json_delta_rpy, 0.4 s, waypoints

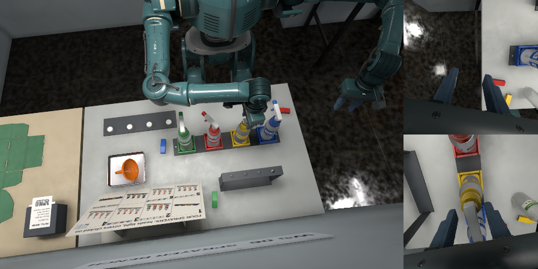R 425 32 220, 0 0 -100, -99 -10 0, 43. L 434 374 254, 14 -4 -99, -26 -97 0, 40. Base. Camera 749 -167 1021, -34 3 -94, 13 99 -1

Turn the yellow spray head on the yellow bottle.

{"right": {"position": {"x": 0.2, "y": -1.1, "z": 4.9}, "rotation": {"roll": 0.0, "pitch": 0.0, "yaw": 0.1}, "grip": 0.45}, "base": {"forward": -0.2, "left": -0.3, "turn_left": 0.0}}
